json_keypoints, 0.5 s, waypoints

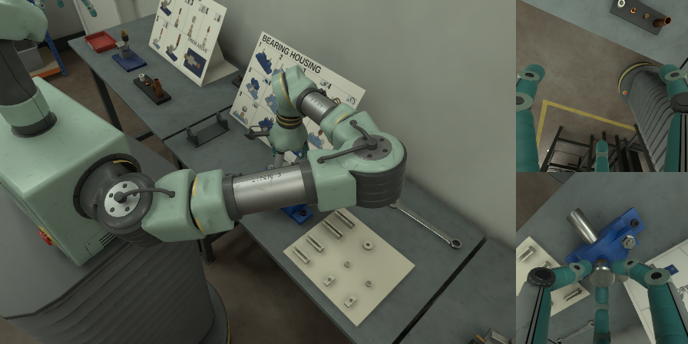R 427 -244 135, 0 0 -100, 98 21 0, 30, tips 0 -23 146, 20 11 147, -20 12 147. L 379 555 324, 0 0 -100, 65 -76 0, 142, tips 0 82 147, 71 -41 147, -71 -41 147. Base. Camera -93 -565 792, 52 41 -75, 62 -78 0
{"right": {"points": [426.6, -244.2, 255.1, 402.2, -249.5, 135.1, 451.1, -239.0, 135.1], "thumb": [0.0, -22.9, 146.3], "index": [19.6, 11.2, 147.2], "middle": [-20.4, 11.8, 147.0]}, "left": {"points": [379.0, 555.3, 444.2, 431.5, 493.4, 324.3, 326.1, 616.6, 324.1], "thumb": [0.0, 82.0, 146.6], "index": [71.1, -41.0, 146.5], "middle": [-71.1, -41.0, 146.5]}, "base": [0.0, 0.0, 0.000]}

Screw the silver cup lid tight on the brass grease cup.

{"right": {"points": [426.7, -244.0, 254.7, 410.9, -239.6, 134.7, 442.2, -248.9, 134.7], "thumb": [0.0, -19.3, 144.7], "index": [11.6, 6.6, 143.2], "middle": [-12.7, 7.3, 143.8]}, "left": {"points": [378.7, 554.7, 444.5, 431.2, 492.8, 324.6, 325.8, 616.0, 324.4]}, "base": [0.2, -0.2, 0.000]}
